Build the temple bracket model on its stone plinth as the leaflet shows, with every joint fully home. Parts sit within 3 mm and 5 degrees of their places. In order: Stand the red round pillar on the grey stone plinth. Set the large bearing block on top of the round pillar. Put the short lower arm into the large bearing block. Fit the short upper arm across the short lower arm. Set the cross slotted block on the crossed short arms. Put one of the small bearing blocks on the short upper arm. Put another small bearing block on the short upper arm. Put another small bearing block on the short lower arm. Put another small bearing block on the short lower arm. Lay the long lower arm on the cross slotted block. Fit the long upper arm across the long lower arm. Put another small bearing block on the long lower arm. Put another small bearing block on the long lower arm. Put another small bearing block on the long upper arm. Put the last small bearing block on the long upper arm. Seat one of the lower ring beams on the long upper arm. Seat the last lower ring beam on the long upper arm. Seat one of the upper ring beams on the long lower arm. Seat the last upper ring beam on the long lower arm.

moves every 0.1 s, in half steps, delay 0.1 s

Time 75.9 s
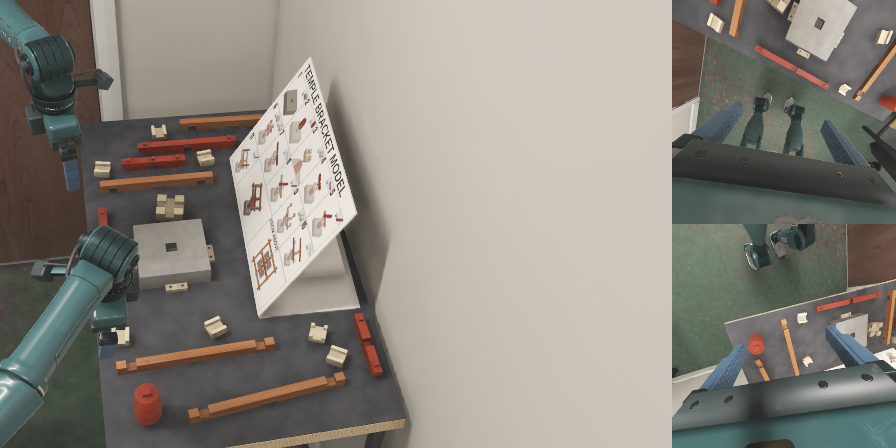C547 R439791459485596522476475594110e413751380 L413781529499600500543500410110e366742587

R506488501486498490500e508464518
R507490498486498490500e504460517
R508490494485500492500e500462515
R508490494487500493500e499466512
R508488492487502493500e499472510
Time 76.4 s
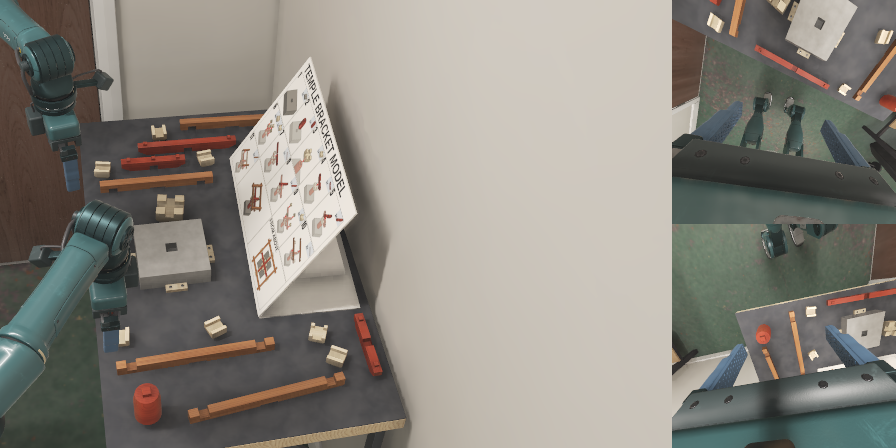C547 R441788458493599510473489596110e414740385 L413781529499600500543500410110e366742587

R508490492490502491500e498472510
R506492491491502494500e496476507
R506492493493500494500e496480507
R505492495495500497500e497486505
R503494495497500497500e497488503
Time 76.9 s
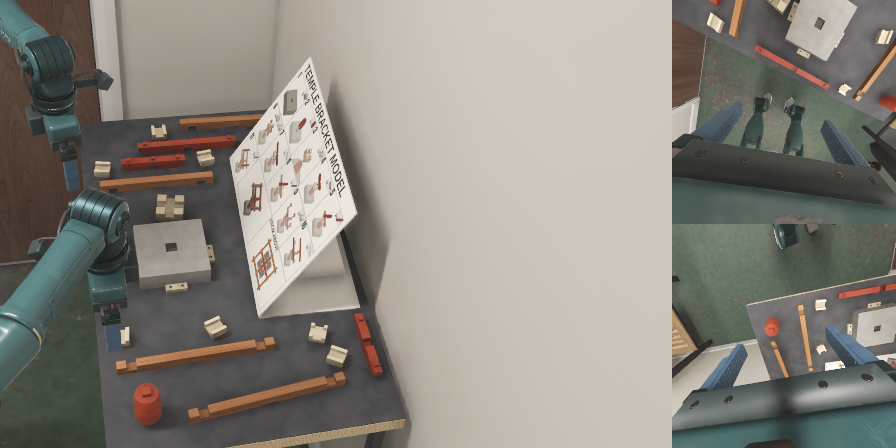C547 R443786456499600501474498596110e414734387 L413781529499600500543500410110e366742587

R501498496497502497500
hold
R500500500500500500500
hold
hold
